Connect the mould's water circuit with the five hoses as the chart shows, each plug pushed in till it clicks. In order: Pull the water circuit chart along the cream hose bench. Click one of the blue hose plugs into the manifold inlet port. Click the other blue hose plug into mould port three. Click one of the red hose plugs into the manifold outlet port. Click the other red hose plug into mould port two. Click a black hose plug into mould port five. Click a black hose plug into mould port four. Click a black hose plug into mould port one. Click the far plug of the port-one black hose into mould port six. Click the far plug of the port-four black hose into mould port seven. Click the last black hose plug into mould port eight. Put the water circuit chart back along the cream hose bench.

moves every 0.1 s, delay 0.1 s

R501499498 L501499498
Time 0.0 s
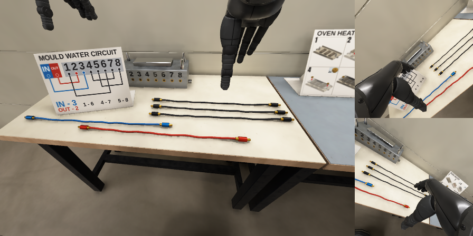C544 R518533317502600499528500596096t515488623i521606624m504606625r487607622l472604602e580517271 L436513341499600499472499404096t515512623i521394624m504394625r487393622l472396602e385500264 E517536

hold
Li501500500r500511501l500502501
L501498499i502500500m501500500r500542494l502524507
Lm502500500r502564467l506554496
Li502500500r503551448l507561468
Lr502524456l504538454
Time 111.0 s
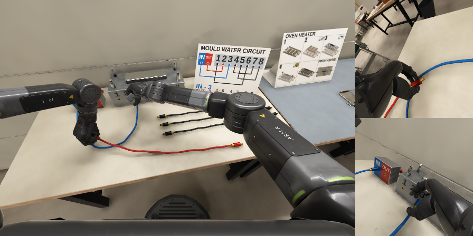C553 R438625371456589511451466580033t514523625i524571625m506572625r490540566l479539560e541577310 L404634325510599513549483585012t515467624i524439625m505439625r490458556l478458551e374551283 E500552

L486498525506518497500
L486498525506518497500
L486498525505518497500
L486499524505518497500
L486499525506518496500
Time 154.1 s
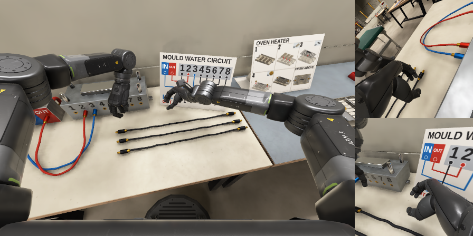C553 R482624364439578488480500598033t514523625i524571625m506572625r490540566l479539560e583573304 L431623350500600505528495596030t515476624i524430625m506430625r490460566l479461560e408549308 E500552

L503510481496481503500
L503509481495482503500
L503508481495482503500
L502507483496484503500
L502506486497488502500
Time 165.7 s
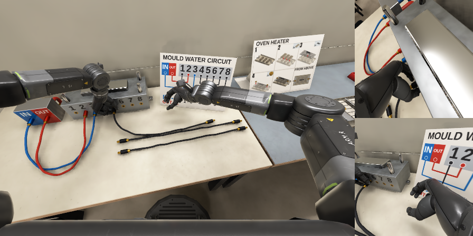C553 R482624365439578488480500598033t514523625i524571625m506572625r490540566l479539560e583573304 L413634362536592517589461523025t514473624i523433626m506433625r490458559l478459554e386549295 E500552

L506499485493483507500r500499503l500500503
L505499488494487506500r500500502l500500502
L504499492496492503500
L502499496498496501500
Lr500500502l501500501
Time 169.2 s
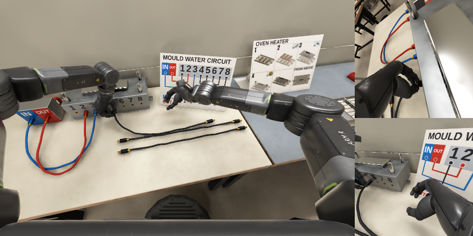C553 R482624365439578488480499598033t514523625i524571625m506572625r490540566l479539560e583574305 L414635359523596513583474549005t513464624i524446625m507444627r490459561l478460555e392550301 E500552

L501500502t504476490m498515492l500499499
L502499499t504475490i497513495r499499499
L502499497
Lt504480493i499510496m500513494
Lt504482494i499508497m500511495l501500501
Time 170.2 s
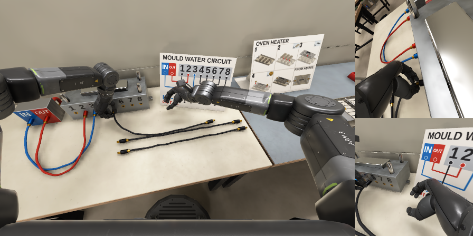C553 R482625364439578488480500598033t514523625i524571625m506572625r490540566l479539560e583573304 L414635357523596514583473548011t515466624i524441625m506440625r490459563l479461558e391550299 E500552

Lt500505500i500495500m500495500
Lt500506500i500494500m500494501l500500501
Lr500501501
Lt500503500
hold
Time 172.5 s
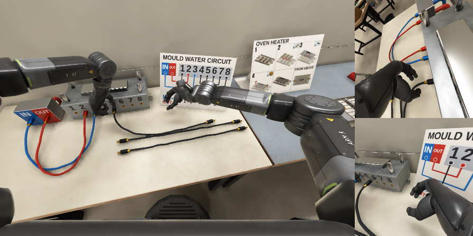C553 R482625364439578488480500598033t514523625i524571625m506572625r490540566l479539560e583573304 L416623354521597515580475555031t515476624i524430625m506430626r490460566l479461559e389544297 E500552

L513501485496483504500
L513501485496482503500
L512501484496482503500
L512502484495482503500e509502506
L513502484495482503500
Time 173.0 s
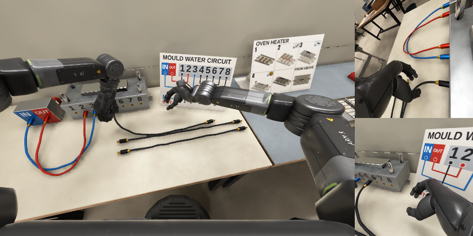C553 R482625364439578488480500598033t514523625i524571625m506572625r490540566l479539560e583573304 L421624346511599513560483578031t515476624i524430625m506430626r490460566l479461559e392545300 E500552

L513502485496482503500
L513502484496482503500
L512501485496483503500
L512501485496482503500
L512502485496482503500
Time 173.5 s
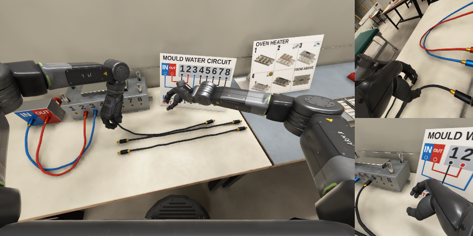C553 R482625364439578488480500598033t514523625i524571625m506572625r490540566l479539560e583574304 L427626338502600507534492594031t515476624i524430625m506430626r490460566l479461559e395547302 E500552

L512503485496482503500
L512504485495483503500
L512506485495482503500
L511507486496482503500
L510507487497483503500
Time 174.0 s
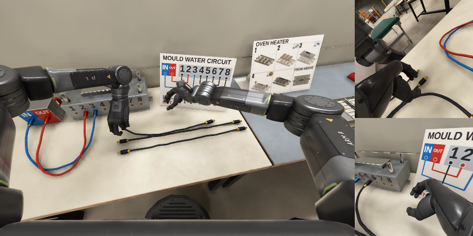C553 R482625364439578488480500598033t514523625i524571625m506572625r490540566l479539560e583574304 L433628331495600499502501600031t515476624i524430625m506430626r490460566l479461559e396551303 E500552

L510506488496484503500
L508504490497488502500
L505503493498492501500
hold
L501500498500498500500
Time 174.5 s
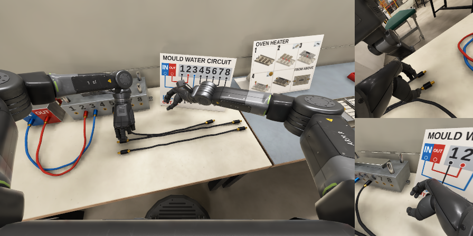C553 R482625365439578488480500598033t514523625i524571625m506572625r490540566l479539560e583574304 L436631326492599492481506598031t515476624i524430625m506430626r490460566l479461559e395554302 E500552

hold
hold
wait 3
L496507499t500498500i500502500m500502500
L492516498t500492499i499504499m500504499r500500499l500500499
L490523497t500497500i500502500m500502500r500500501l501500500e500510500
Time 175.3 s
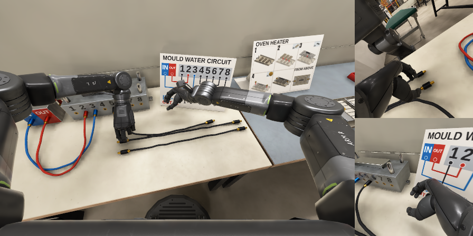C553 R482625365439578488480500598033t514523625i524571625m506572625r490540566l479539560e583574304 L435633326492599493480506598029t515475624i524431625m506431626r490460566l479461559e395554302 E500552

L490524497t501488497i499506499m500506498r500500499l500499499e501510500
L494520497t500502500i500500501m500500501r500500501l500500501
L497514498t500503501m500499500
L500512499
L501510499m500499500
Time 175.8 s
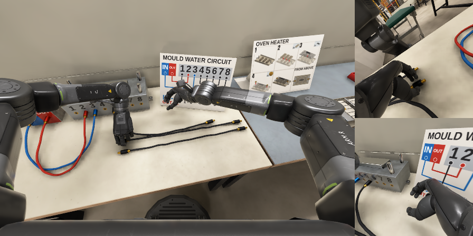C553 R482625364439578488480500598033t514523625i524571625m506572625r490540566l479539560e583574304 L432644325492599492480506598023t515471624i523434626m506433625r490460566l478461560e395559302 E500552

L501506499
hold
L500502498t499496500i500507499m500505500
hold
Lt499496500i500506500m500505500
Lt500495500i500504500m500505500
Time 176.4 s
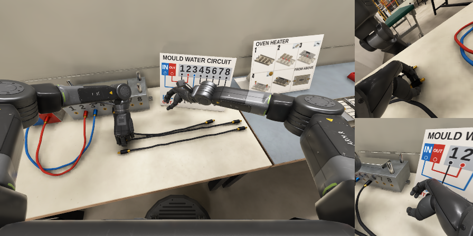C553 R482625365439578488480500598033t514523625i524571625m506572625r490540566l479539560e583574304 L432645326492599493480505598019t515471624i524438625m506436625r490460566l478461560e396560302 E500552

Li500499500
Lt501485495i499507497m500506497r500500499l501500499
Lt503470487i498514494m499512493r500500497l501500497
Lt504464483i497518493m499515492
Lt504465483i497518493m499516492r500500497l501500497
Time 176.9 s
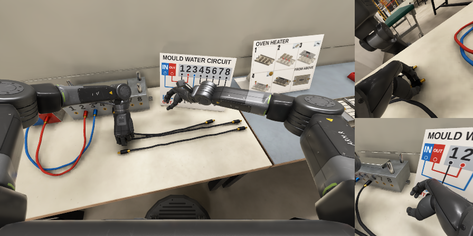C553 R482625365439578488480500598033t514523625i524571625m506572625r490540566l479539560e583574304 L432645325492599493480505598013t516468624i524440625m507440625r490460565l479461559e396560302 E500552

L500500498t504463482i496519492m499517491r500500497l501499497
L500497498t504464482
L500494498t504467485i496517493m498516492r500500497l500500498
L501488498t503470487i498516494m497514493r500499497l500500498
L501483498t503472488i498515494m497513494l500500498
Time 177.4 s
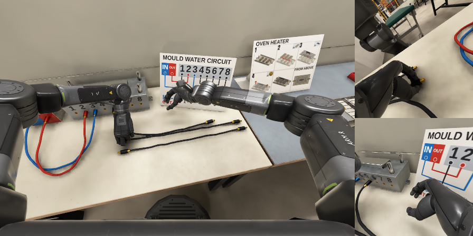C553 R482625364439578488480500598033t514523625i524571625m506572625r490540566l479539560e583574304 L432645325492599493480505598012t516467624i523440625m508440625r490460561l479460555e396560302 E500552

L502479499t503473489m498512494r500499497l500499498
L504476500t503475489i498514494
L504480500t503475490r500499498l500499499
Li499514495l500499499
L501497499t503473489i498514495r500499499
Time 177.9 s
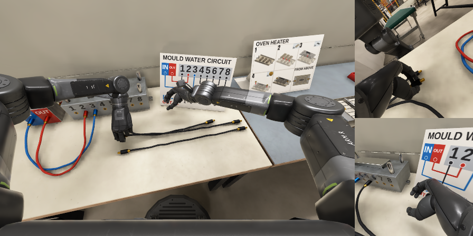C553 R482625364439578488480500598033t514523625i524571625m506572625r490540566l479539560e583574304 L433635325492599493480505598013t515468624i523440625m506440625r490459557l479460552e394555301 E500552

Lt503472488i498515494m499513494r499499499l500499499
hold
R499499498 L500498499
R492499497500497500500 L498497500500503499500
R482499494500494500500 L496495502501506499500t503473489i496514495m500512494r500499500
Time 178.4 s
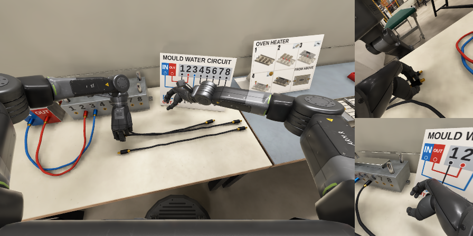C553 R482625364439578488480500598033t514523625i524571625m506572625r490540566l479539560e583574304 L433635325492599493480506598012t515468624i525441625m505440625r489458556l478458551e394555301 E500552

R468499491500490500500 L493492504502511499500
R456500487500487500500 L490490506502516499500
R447499485501484500500 L488488507502519498500
R446499484501483500500 L488488508503520498500t502474489
R454500486500486500500 L487488508503520498500
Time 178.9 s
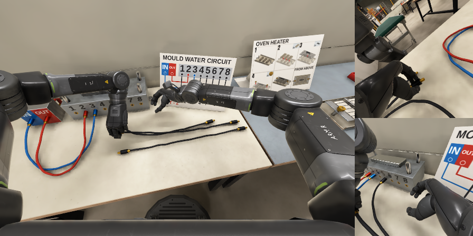C553 R465625359442578477462500593033t514523625i524571625m506572625r490540566l479539560e570572309 L429631328493600497501504600013t516468624i523440625m505440625r490457556l478458551e394552301 E500552

R465500489500489501500 L487489508503520499500
R480499493500494501500 L486492508503520499500e499489499
R492499496 L486494509503520498500
R499498499501500500500 L486497510503520498500
L485498510503520498500
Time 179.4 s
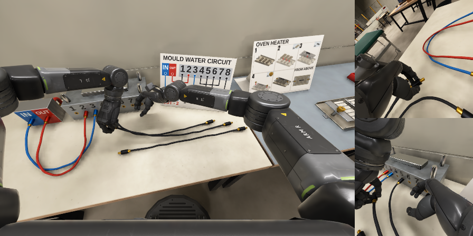C553 R449626355446578467447500585033t514523625i524571625m506572625r490540566l479539560e556576311 L422628333497600504536498593013t516468624i523440625m505440625r490457556l478458551e393548300 E500552

R501498499 L484499511503520499500
L484499511503519499500
L485500510503520498500t501474490i498515494
L485501509503520498500
L486503508503520498500
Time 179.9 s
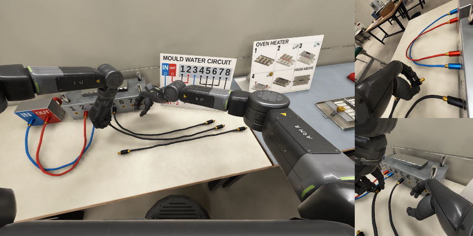C553 R449626355446578468448499585033t514523625i524571625m506572625r490540566l479539560e556575311 L414628340503600509565492575013t516468624i523440625m505440625r490457556l478458551e390546298 E500552

L487506508503520498500
L487509508503520498500
L487511509503520499500t500473489i499515494m501511495
L489510510503519499500
L491508513503518498500
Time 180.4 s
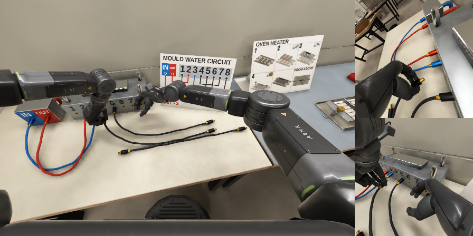C553 R449626355446578468448499585033t514523625i524571625m506572625r490540566l479539560e556575311 L407632345510599511587486548013t515468624i523440625m505440625r490457556l478458551e385547294 E500552

L492506516503516498500
L493504518503514499500t501474490i497513495
L496502515502510500500
L499501510501507500500t501475490m499510495
L500500505
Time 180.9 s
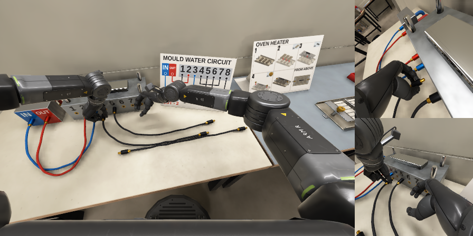C553 R449626355446578468448499585033t514523625i524571625m506572625r490540566l479539560e556575311 L403636353515598512596482523013t515468624i523441625m507440625r490457556l478458551e384548293 E500552

hold
Lt504472489i498515495m499513494
hold
hold
hold
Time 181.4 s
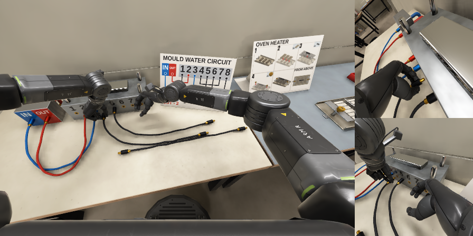C553 R449626355446578468448499585033t514523625i524571625m506572625r490540566l479539560e556575311 L403636354516598512596482520013t515468624i523440625m507440625r490457556l478458551e384548293 E500552

Lt502473490
L502498499t502474491i498514495m498512495
Lt502475491
Lt502476491i499513495m499511495
Lt502478492i499512496m500510496
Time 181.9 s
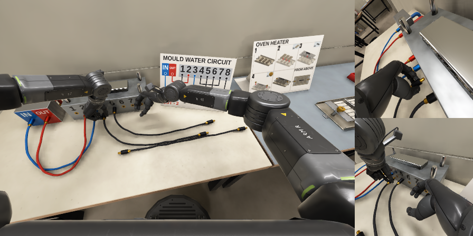C553 R449626355446578468448499585033t514523625i524571625m506572625r490540566l479539560e556575311 L403636354516598512596482520013t516468624i523440626m506441625r490457556l478458551e384548293 E500552

Lt501480493m500509496
Lt501481493i498511496
Lt501483494i498510496m499508496
Lt501483495i498509497
Lt501482494i498510497
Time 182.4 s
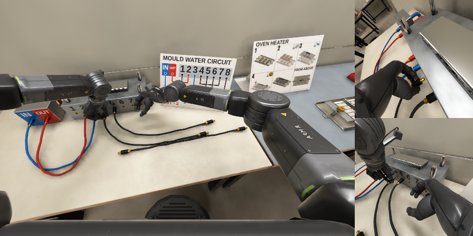C553 R449626355446578468448499585033t514523625i524571625m506572625r490540566l479539560e556575311 L403636354516598512596482520013t516469624i524441626m507440625r490457556l478458551e384548293 E500552

Lt502477492i498511496m499510496
Li498512496
hold
Lt502478492
hold
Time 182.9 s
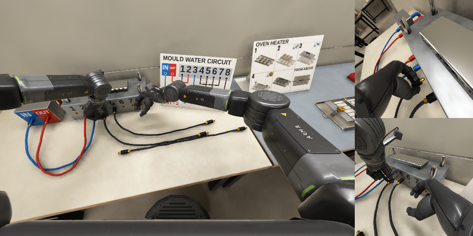C553 R449626355446578468448499585033t514523625i524571625m506572625r490540566l479539560e556575311 L403636354516598512596482520013t516469624i524440626m507441625r490457556l478458551e384548293 E500552

Lt501480493i498511496m499509496
hold
Lm499508496
Li499510497
hold
L501499501
L501499504
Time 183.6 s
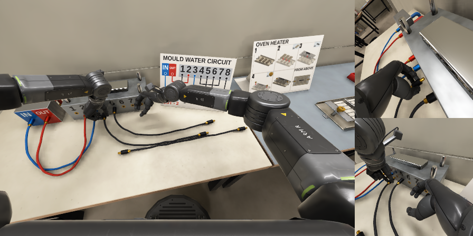C553 R449626355446578468448499585033t514523625i524571625m506572625r490540566l479539560e556575311 L403636354516598512596482520013t516469624i524440626m506441625r490457556l478458551e384548293 E500552

L501500506
L500500507
L500499507t501481494
L500497506
L499496504
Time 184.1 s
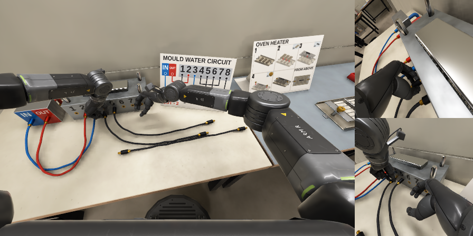C553 R449626355446578468448499585033t514523625i524571625m506572625r490540566l479539560e556575311 L403637358516598512596482520013t516469624i524440626m506441625r490457556l478458551e386549295 E500552

L498495503
Lt502482494
Lm500507497
L500497501
L500497501501500500500
hold
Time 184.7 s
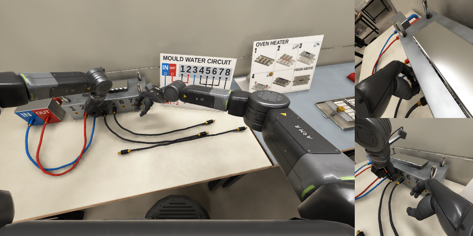C553 R449626355446578468448499585033t514523625i524571625m506572625r490540566l479539560e556575311 L402636359516598512596482520013t515469625i524441626m506441625r490457556l478458551e386549296 E500552

hold
L499496502
L499496503
L499495504
L499496504
L498497504
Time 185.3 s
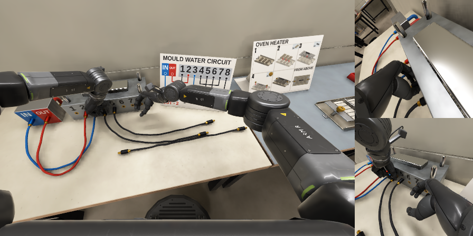C553 R449626355446578468448499585033t514523625i524571625m506572625r490540566l479539560e556576311 L402636360516598512596482520013t515469625i524441626m506441625r490457556l478458551e386549296 E500552

L498497505
Lt504482494
hold
L500498501
L500498500
hold
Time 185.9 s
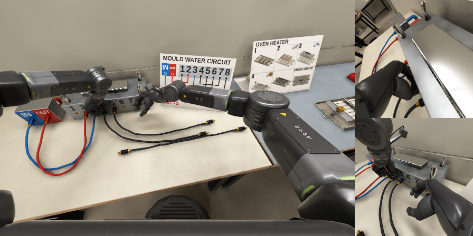C553 R449626355446578468448499585033t514523625i524571625m506572625r490540566l479539560e556576311 L402636361516598512596482520013t514469625i524441626m506441625r490457556l478458551e387549296 E500552

L500497500
Lt506481494
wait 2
L500498500t503490498i499505499m500503499
Lt499500500i499500500m500501500
Lt500501500i500499500m500499500
Lt500501500i500498500m500498500
L500498500t500501500i500498500m500497500
Lt500502500i500498500m500496500
